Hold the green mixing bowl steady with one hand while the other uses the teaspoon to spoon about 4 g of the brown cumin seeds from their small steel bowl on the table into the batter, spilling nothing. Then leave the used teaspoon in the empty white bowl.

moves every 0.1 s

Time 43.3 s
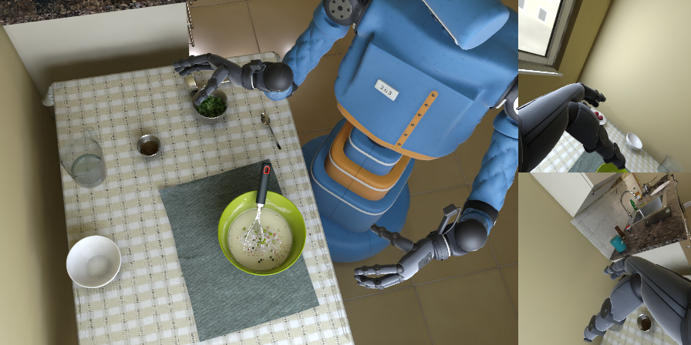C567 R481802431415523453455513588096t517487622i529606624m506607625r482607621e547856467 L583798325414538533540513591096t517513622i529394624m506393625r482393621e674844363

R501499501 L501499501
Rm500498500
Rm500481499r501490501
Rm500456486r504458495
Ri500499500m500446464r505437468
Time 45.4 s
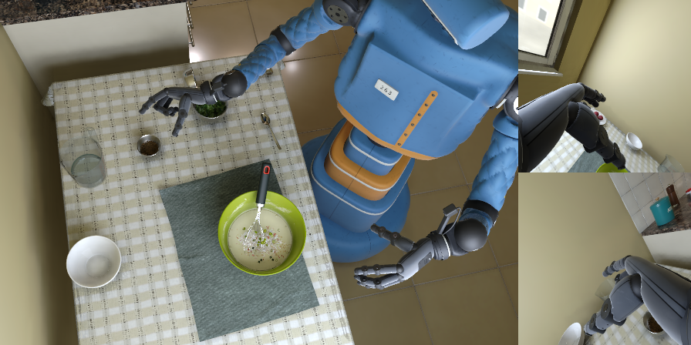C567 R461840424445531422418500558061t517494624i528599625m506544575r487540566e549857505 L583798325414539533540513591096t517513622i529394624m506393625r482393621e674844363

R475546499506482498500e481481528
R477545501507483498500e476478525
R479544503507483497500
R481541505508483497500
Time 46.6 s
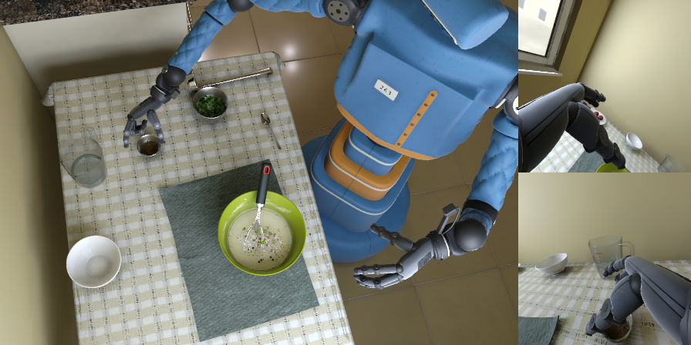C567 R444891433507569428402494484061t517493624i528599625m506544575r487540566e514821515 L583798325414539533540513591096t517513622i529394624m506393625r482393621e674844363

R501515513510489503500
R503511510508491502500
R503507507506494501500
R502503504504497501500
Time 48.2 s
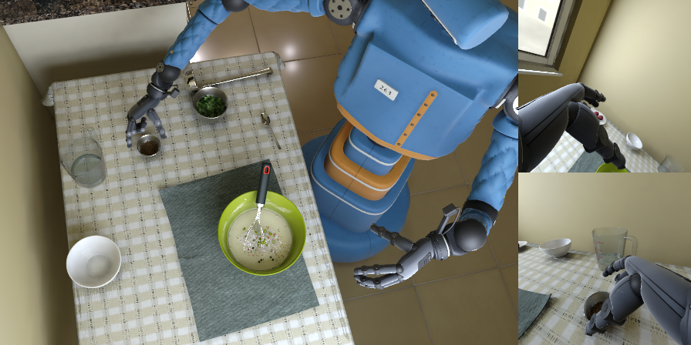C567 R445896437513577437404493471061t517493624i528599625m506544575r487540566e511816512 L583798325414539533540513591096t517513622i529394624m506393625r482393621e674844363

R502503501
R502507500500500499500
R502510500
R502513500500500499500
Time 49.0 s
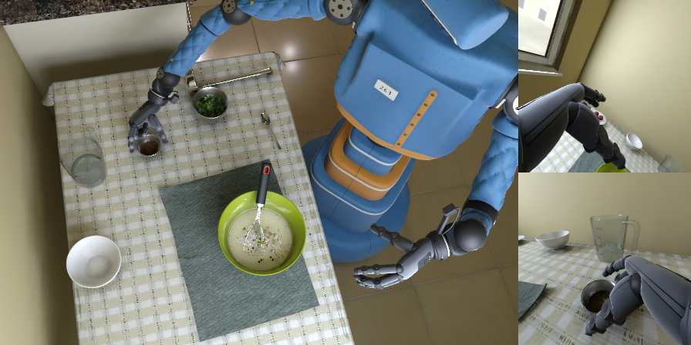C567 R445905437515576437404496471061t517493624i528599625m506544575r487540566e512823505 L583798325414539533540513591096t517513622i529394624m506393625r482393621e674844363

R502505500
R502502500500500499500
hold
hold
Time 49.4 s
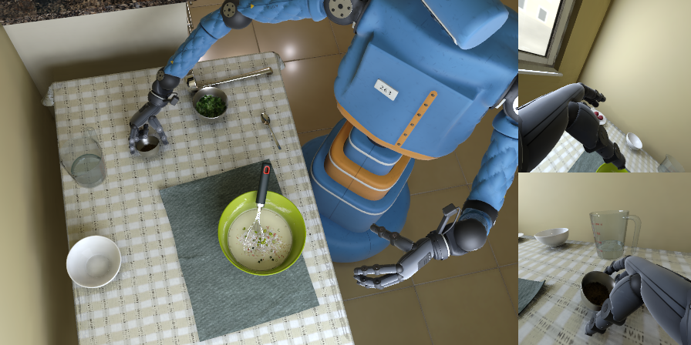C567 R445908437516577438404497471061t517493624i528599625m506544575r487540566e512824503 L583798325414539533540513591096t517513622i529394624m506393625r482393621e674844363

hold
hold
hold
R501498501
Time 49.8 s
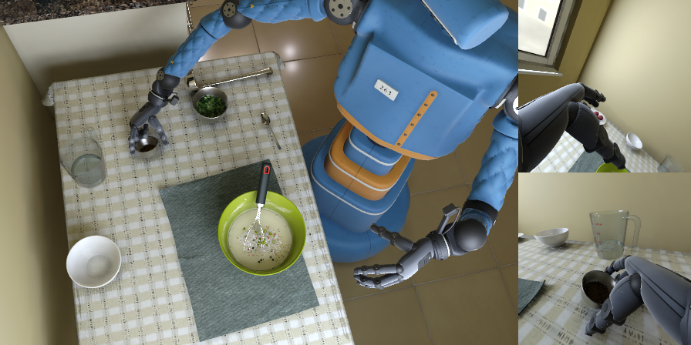C567 R445908438516577438404497471061t517493624i528599625m506544575r487540566e512824503 L583798325414539533540513591096t517513622i529394624m506393625r482393621e674844363

hold
hold
hold
hold
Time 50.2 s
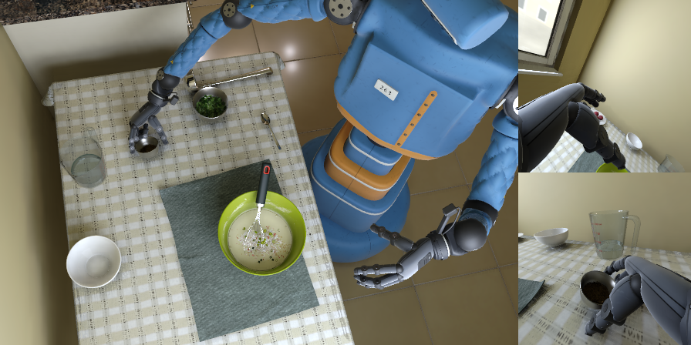C567 R445908438516577438404497471061t517493624i528599625m506544575r487540566e512824503 L583798325414539533540513591096t517513622i529394624m506393625r482393621e674844363

Rt500502500i500497500
Rt500505500i500493500
Ri499493500
Rt499505500i499494499
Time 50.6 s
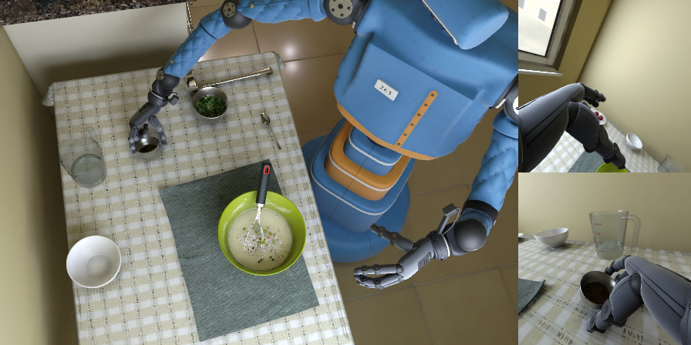C567 R445908438516577438404497471054t517498624i528593625m506544575r487540566e512824503 L583798325414539533540513591096t517513622i529394624m506393625r482393621e674844363

Rt500505500i500493495
Rt500505498i500494493
Rt500505496i500495493
Rt500505493i500496493
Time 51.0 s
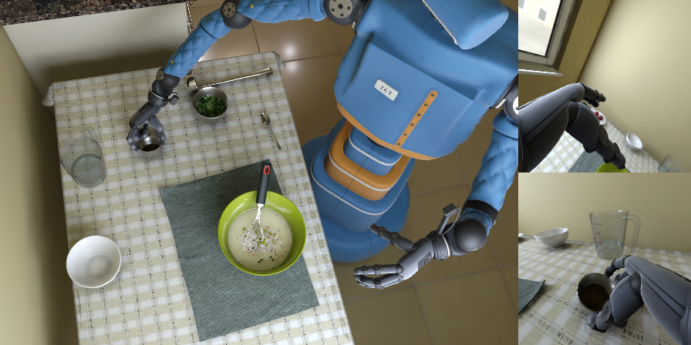C567 R445908438516577438404497471043t517504622i527584617m506544575r487540566e512824503 L583798325414539533540513591096t517513622i529394624m506393625r482393621e674844363

Rt500505493i500498497
Rt500504501i500498501
Rt500506504i499494502m500500497r500500498
Rt501510504i499489500r500500497
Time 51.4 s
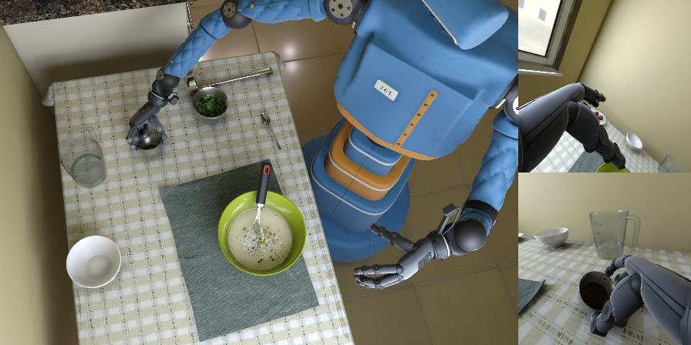C567 R445908438516577438404497471040t517507620i527583616m506544574r487540566e512824503 L583798325414539533540513591096t517513622i529394624m506393625r482393621e674844363

Rm500500497r500500497
Rt501512498i499490497m500500497r500500497
Rm500500497r500500497
Rm500500497r500500497
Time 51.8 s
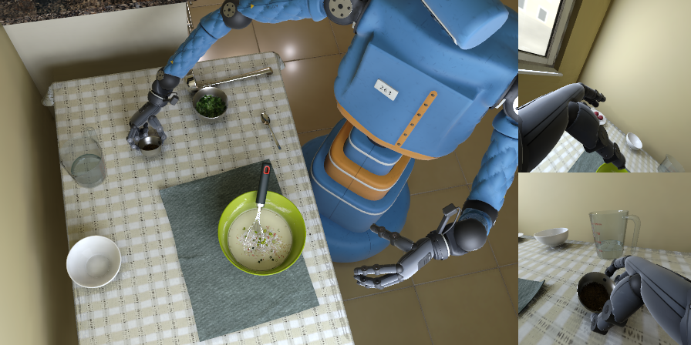C567 R445908438516577438404497471038t516507620i527581616m506544570r487540562e512824503 L583798325414539533540513591096t517513622i529394624m506393625r482393621e674844363

Rt502511499m500500497r500500497
hold
Rm500500497r500501498
hold
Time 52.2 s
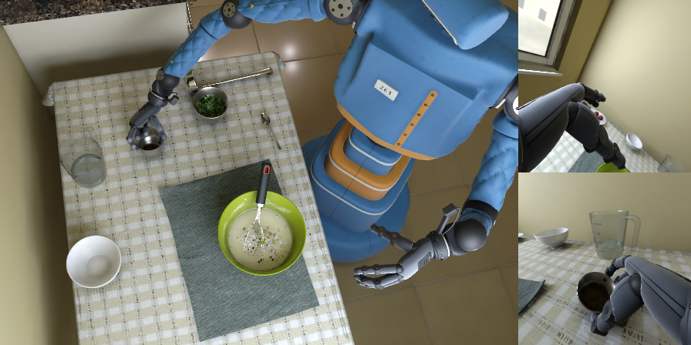C567 R445908438516577438404497471039t516507619i527580615m506544566r487540559e512824503 L583798325414539533540513591096t517513622i529394624m506393625r482393621e674844363

hold
Ri499492499m500501498r500501499
R501496501
R502491501500500501500
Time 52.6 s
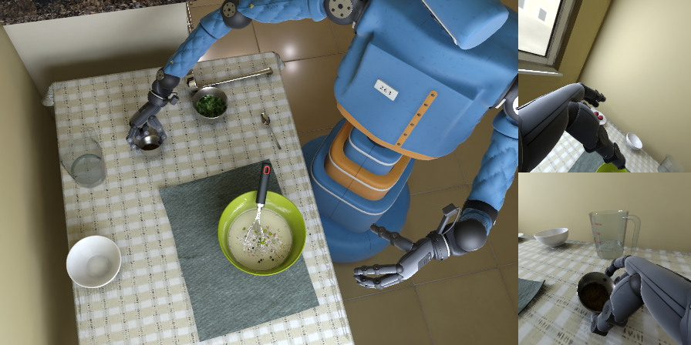C567 R445908438516577438404497471039t516507619i527581615m506545564r487542557e512824504 L583798325414539533540513591096t517513622i529394624m506393625r482393621e674844363

R504485503500498501500
R508479507500495502500
R513476511501492503500
R519475515502489505500
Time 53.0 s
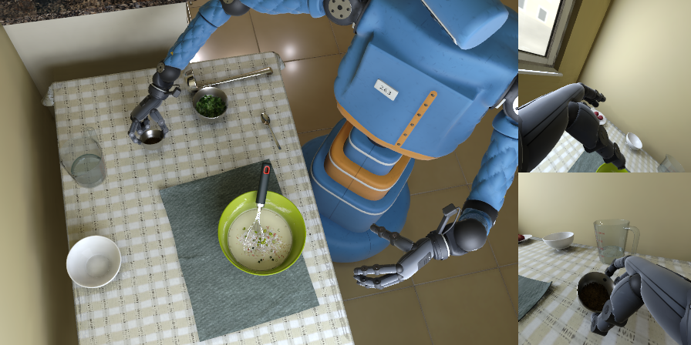C567 R448900441518578440407494465039t516507619i527581615m506545563r487542557e511817512 L583798325414539533540513591096t517513622i529394624m506393625r482393621e674844363

R524475518502486506500t503512500r500501499
R528478519502484507500
R530480518501484508500
R531481517502483508500
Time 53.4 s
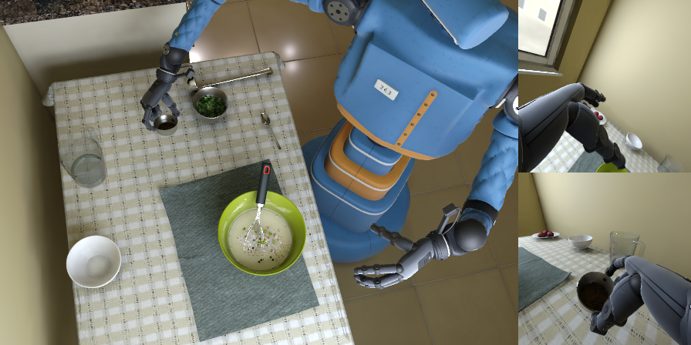C567 R459891449522582446418486445039t517507620i527581615m506545563r486543556e512805523 L583798325414539533540513591096t517513622i529394624m506393625r482393621e674844363

R533481515502483508500
R534482511502484509500
R536484509502484509500
R537485507502484509500
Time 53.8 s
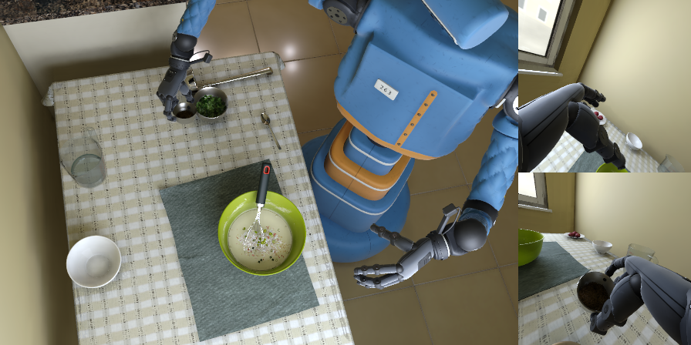C567 R472884455522586455436478426039t517507620i527581615m506545563r486543556e511790526 L583798325414539533540513591096t517513622i529394624m506393625r482393621e674844363

R538488506503484510500
R539490504503484510500e496473492
R540492502503485510500e498479494
R541496500503485511500e501485499
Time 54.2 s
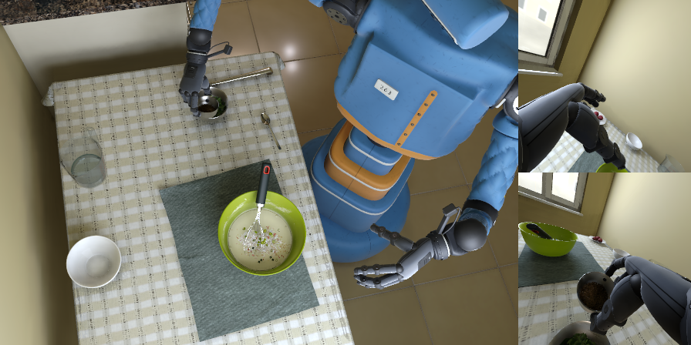C567 R489881458518591463459473413039t517507620i527581615m506545563r486543556e510777524 L583798325414539533540513591096t517513622i529394624m506393625r482393621e674844363

R540498498503485511500e502490501
R540501499504485510500e501494500
R540504499503484510500e500498500
R539507499503484510500
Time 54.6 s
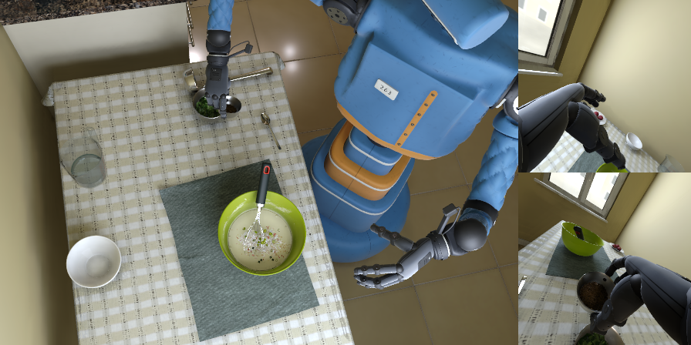C567 R503881458511595470481472406039t517507620i527581615m506545563r486543556e511774524 L583798325414539533540513591096t517513622i529394624m506393625r482393621e674844363

R538511500504485510500
R537513501503485510500
R535514502503485510500
R531514503502487511500
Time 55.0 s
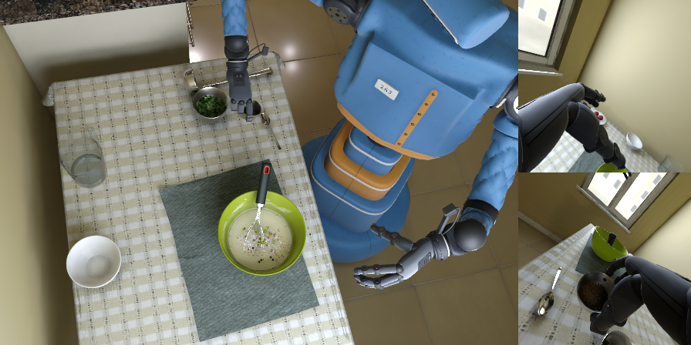C567 R521888459501597476511476403039t517507620i527581615m506545563r486543556e511779526 L583799325414539533540513591096t517513622i529394624m506393625r482393621e674844364

R525512504500490512500
R520510504498493514500
R515508503496496515500
R510506503495498517500
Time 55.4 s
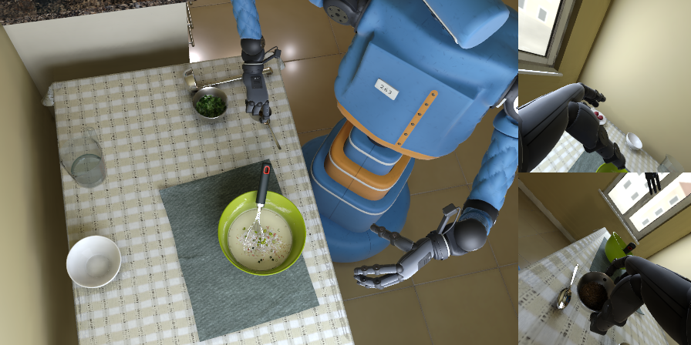C567 R529893460484595472526477406039t517507620i527581615m506545563r486543556e512785528 L583798325414539533540513591096t517513622i529394624m506393625r482393621e674844364

R508505503494500517500
R506504503495500515500
R505503503496500512500
R504501501497500508500
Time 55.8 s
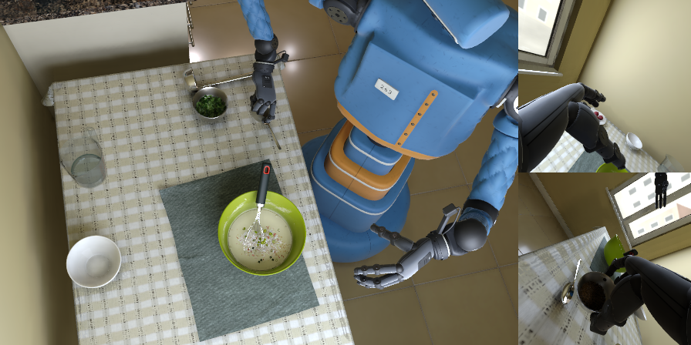C567 R531895461464586465531475408039t517507620i527581615m506545563r486543556e513792529 L583798325414539533540513591096t517513622i529394624m506393625r482393621e674844364

R503500501498500505500
hold
Rt500511500
hold
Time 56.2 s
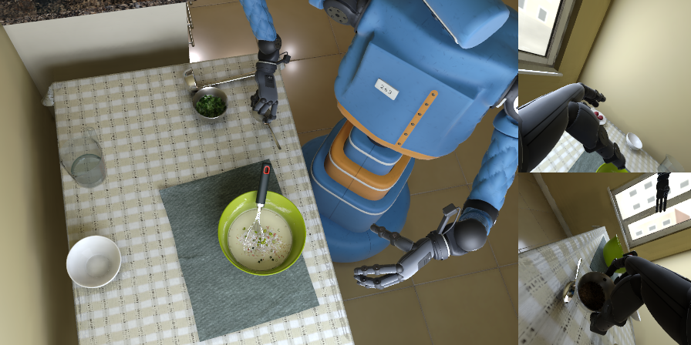C567 R531896462461584463532475409039t517507620i527581615m506545563r486543556e513794529 L583798325414539533540513591096t517513622i529394624m506393625r482393621e674844364

hold
hold
hold
R501499499
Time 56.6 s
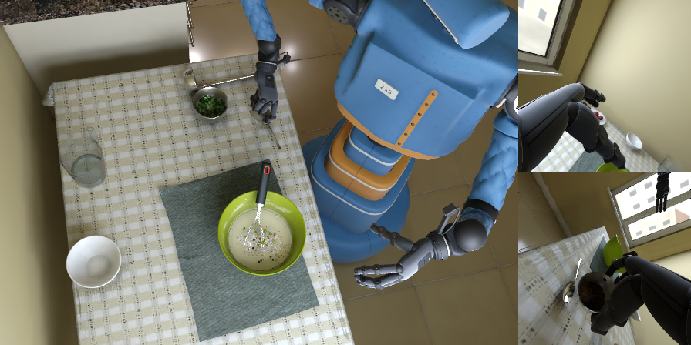C567 R531896461461584463532475409039t516507620i527581615m506545563r486543556e513794529 L583798325414539533540513591096t517513622i529394624m506393625r482393621e674844364

hold
Rt502511499
hold
hold
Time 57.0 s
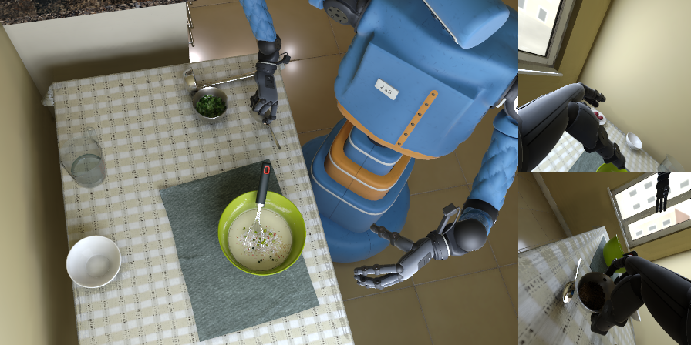C567 R531896461461584463532475409039t516507620i527581615m506545563r486543556e513794529 L583798325414539533540513591096t517513622i529394624m506393625r482393621e674844364

R501498500502499502500
R500497499504499504500
R498496497507498506500
R497496496509497508500
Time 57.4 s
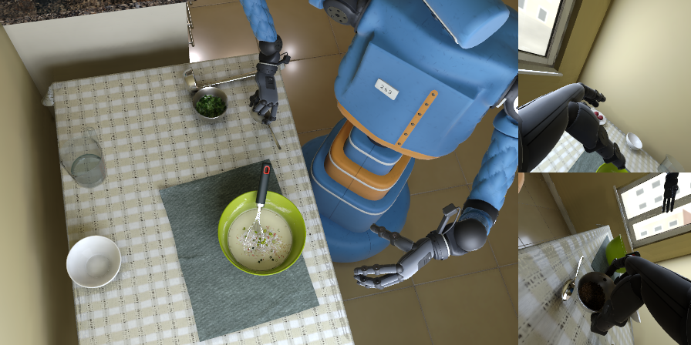C567 R530895461457584467535482408039t516507620i527581615m506545563r486543556e513793529 L583798325414539533540513591096t517513622i529394624m506393625r482393621e674844364

R497495495512497509500
R498495495514496511500
R499496496513496512500
R500497497511496512500
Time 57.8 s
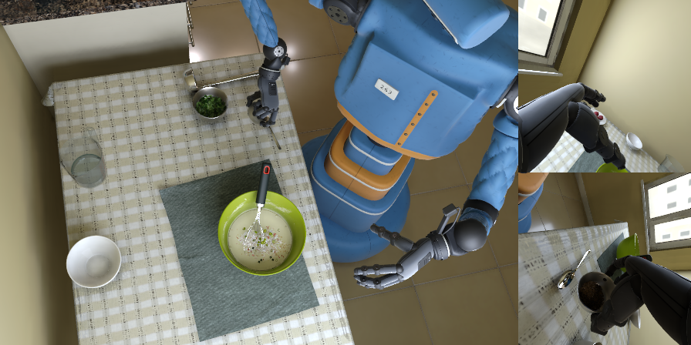C567 R528894459444581480541505409039t516507620i527581615m506545563r486543556e513793528 L583798325414539533540513591096t517513622i529394624m506393625r482393621e674844364

R502499499508496513500
R504500500505496514500
R506502501503497514500
R506503501500498514500
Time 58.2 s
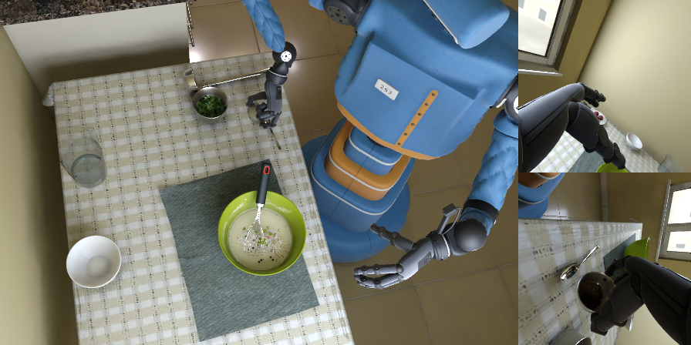C567 R529894458430569483543521412039t516507620i527581615m506545563r486543556e514800529 L583798325414539533540513591096t517513622i529394624m506393625r482393621e674844364

R506504502498499513500
R506504502496499512500
R506504502495500512500
R505503502495501511500
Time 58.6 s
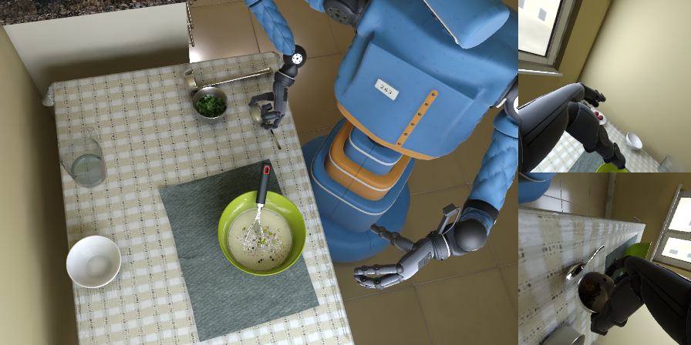C567 R530896459420556479540524412039t517507620i527581615m506545563r486543556e518810530 L583798325414539533540513591096t517513622i529394624m506393625r482393621e674844364

R505503502496501509500
R505502502496500508500
R504501501497500506500
R502500501498500504500
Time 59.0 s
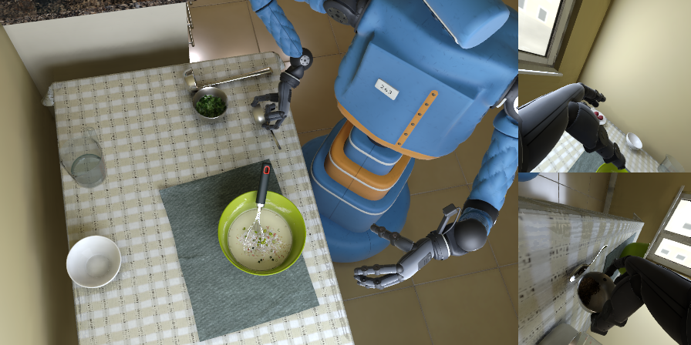C567 R532897460413543476536523410039t517507620i527581615m506545563r486543556e522817531 L583798325414539533540513591096t517513622i529394624m506393625r482393621e674844364

hold
hold
R501499500
hold
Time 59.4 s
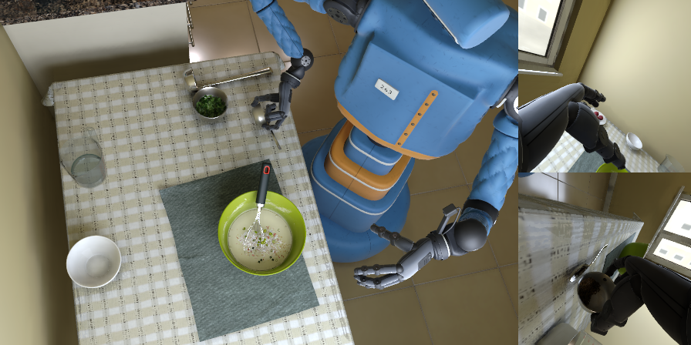C567 R532897460412541475536522410039t517507620i527581615m506545563r486543556e522817531 L583798325414539533540513591096t517513622i529394624m506393625r482393621e674844364

hold
hold
hold
Rt503511500
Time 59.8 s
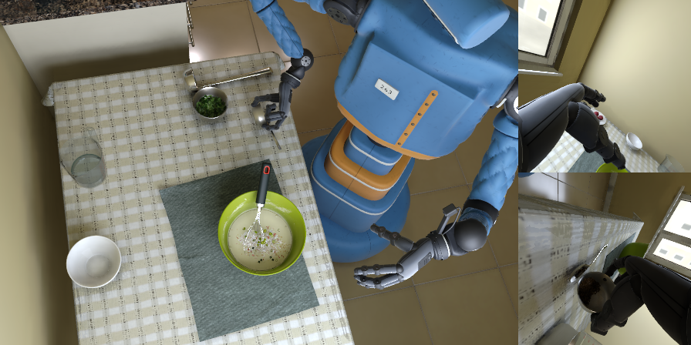C567 R532897460412541475536523410039t517507620i527581615m506545563r486543556e522817531 L583798325414539533540513591096t517513622i529394624m506393625r482393621e674844364

hold
hold
hold
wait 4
R501498501499500501500t500512499
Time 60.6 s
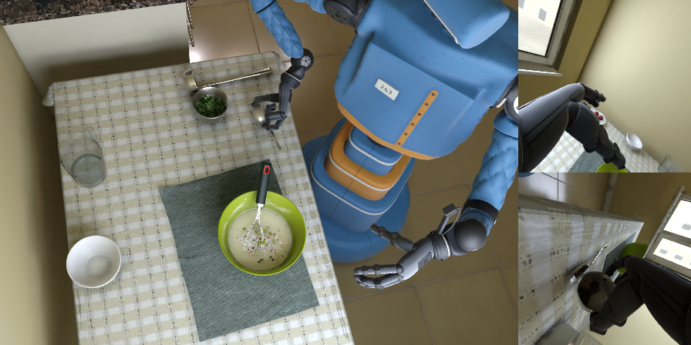C567 R532897460412541475536522410039t518507620i527581615m506545563r486543556e522817531 L583798325414539533540513591096t517513622i529394624m506393625r482393621e674844364

R502498501499500503500
R502499501499500504500
R502499501499499504500
R503498501498499504500
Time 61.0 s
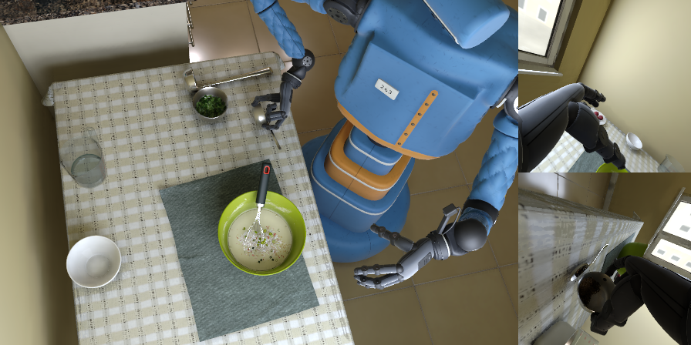C567 R532897460411536474536523409039t517508620i527581615m506545563r486543556e523819531 L583798325414539533540513591096t517513622i529394624m506393625r482393621e674844364

R503498501498499504500
R503498501499499504500
R503498501499499504500
R502499501499500504500
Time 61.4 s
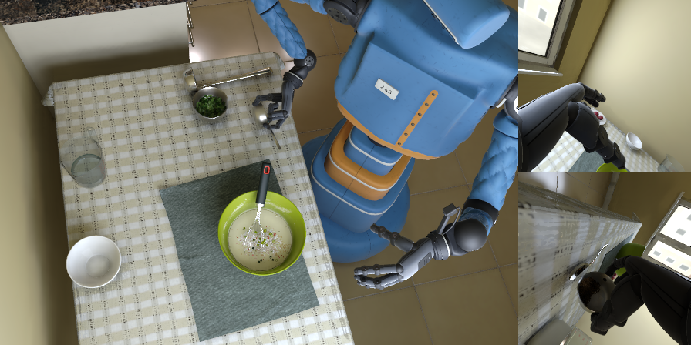C567 R533896460409530472536522409039t517508620i527581615m506545563r486543556e525821532 L583798325414539533540513591096t517513622i529394624m506393625r482393621e674844364

R502499501499500503500
R502499501499500503500
R502498501499500503500
R503498501499500503500
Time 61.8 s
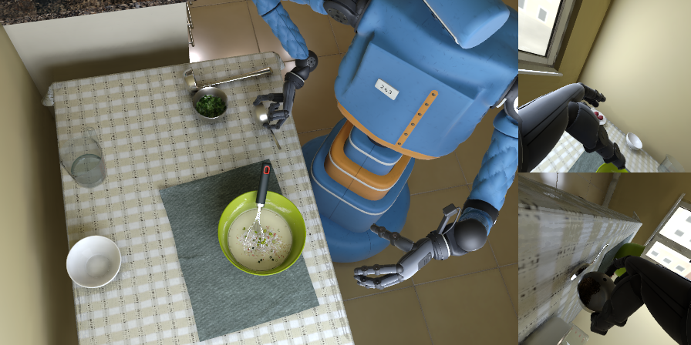C567 R533896460408526471535522409039t517508620i527581615m506545563r486543556e526823532 L583798325414539533540513591096t517513622i529394624m506393625r482393621e674844364

R503499501499500503500
R502499500499500503500
R502499500499500504500
R502499501499500503500
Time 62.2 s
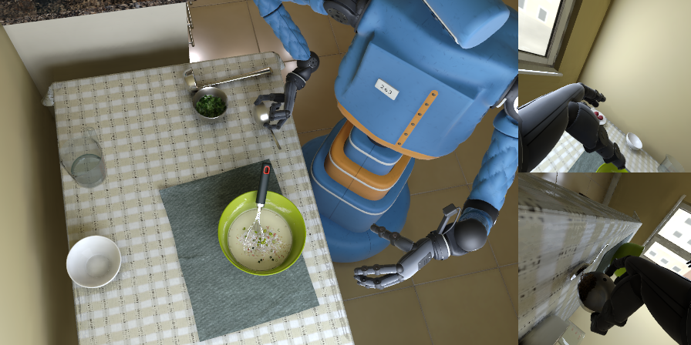C567 R534896460407521471533523409039t517508620i527581615m506545563r486543556e528825532 L583798325414539533540513591096t517513622i529394624m506393625r482393621e674844364

R503499501499500503500
R502498501499500503500
R502498501499500503500
hold
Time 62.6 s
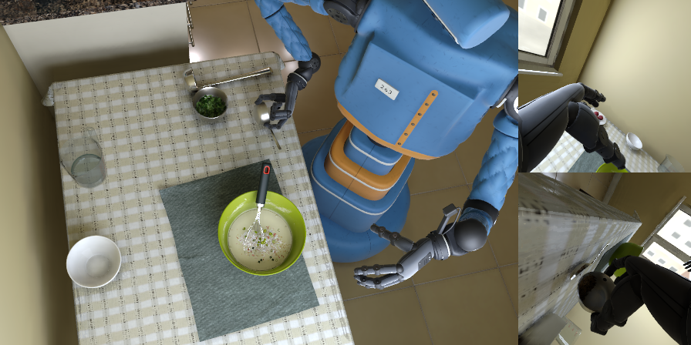C567 R534896461406516471533522408039t517508620i527581615m506545563r486543556e529826532 L583798325414539533540513591096t517513622i529394624m506393625r482393621e674844364

R502499501500500502500
hold
hold
R501499500
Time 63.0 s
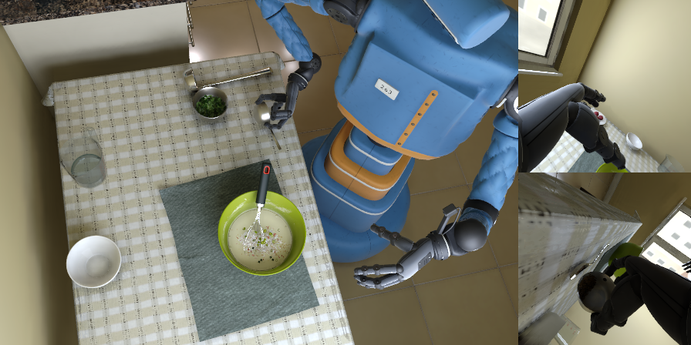C567 R535895461406515471532523408039t517508620i527581615m506545563r486543556e530827532 L583798325414539533540513591096t517513622i529394624m506393625r482393621e674844364

hold
hold
hold
R501499500499500501500
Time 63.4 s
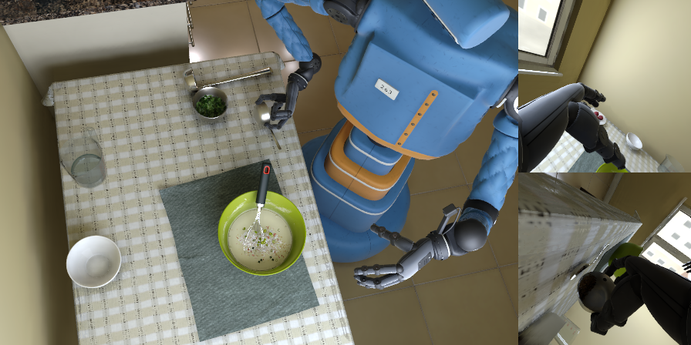C567 R535896461406515471532523408039t517508620i527581615m506545563r486543556e530827532 L583798325414539533540513591096t517513622i529394624m506393625r482393621e674844364

hold
R501499501500500501500
R502498501500500502500
R502498501499500502500
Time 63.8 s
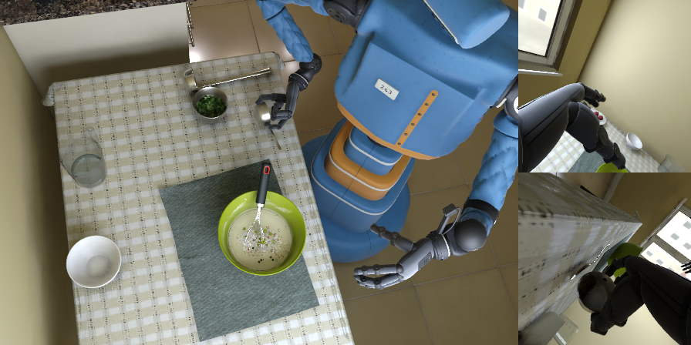C567 R535895461405512470532523408039t517508620i527581615m506545563r486543556e530828532 L583798325414539533540513591096t517513622i529394624m506393625r482393621e674844364

R502499501499500502500
R501499501499500502500
R501499501499500502500
R502499501499500502500
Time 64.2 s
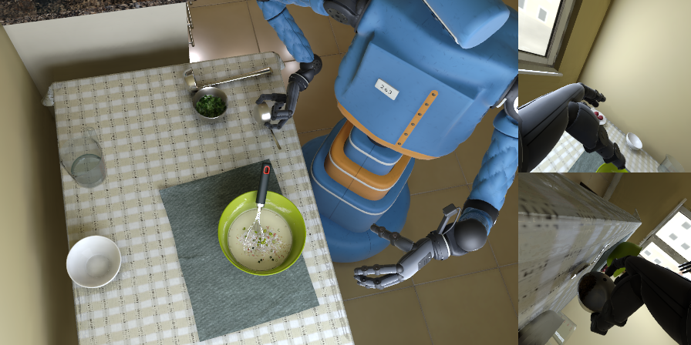C567 R535895461405509470531522408039t517508620i527581615m506545563r486543556e531829532 L583798325414539533540513591096t517513622i529394624m506393625r482393621e674844364

R502499500500500502500
R502499500500500502500
hold
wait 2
R501499501500500501500
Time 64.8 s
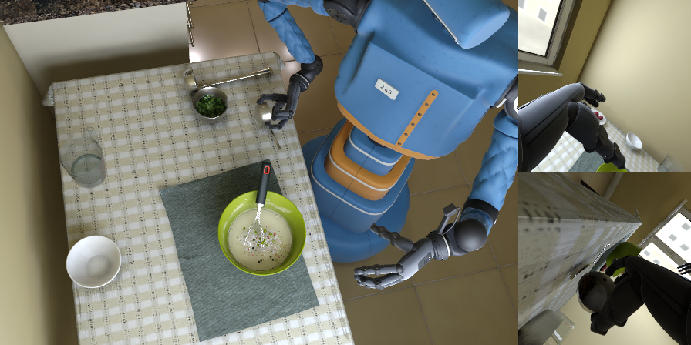C567 R536895461405507470531522408039t517508620i527581615m506545563r486543556e532830532 L583798325414539533540513591096t517513622i529394624m506393625r482393621e674844364

hold
R501499501499500501500
R501498500
R502499500500500501500
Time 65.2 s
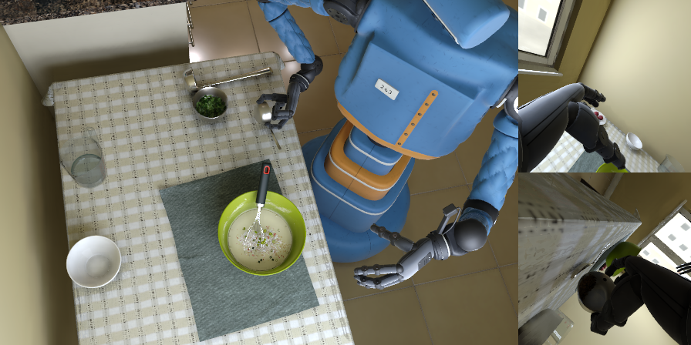C567 R536895461405506470530522407039t517508620i527581615m506545563r486543556e532830532 L583798325414539533540513591096t517513622i529394624m506393625r482393621e674844364

R502499500500500502500
hold
R502499500499500501500
R502499500499500501500
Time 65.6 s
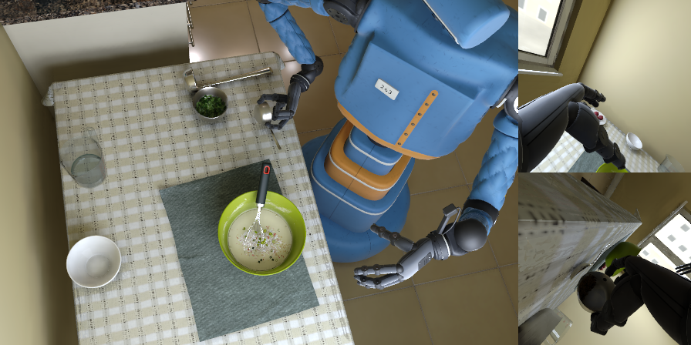C567 R536895461405504470530522407039t517508620i527581615m506545563r486543556e533831532 L583798325414539533540513591096t517513622i529394624m506393625r482393621e674844364

R501498501500500501500
R501498501e497501497
hold
hold
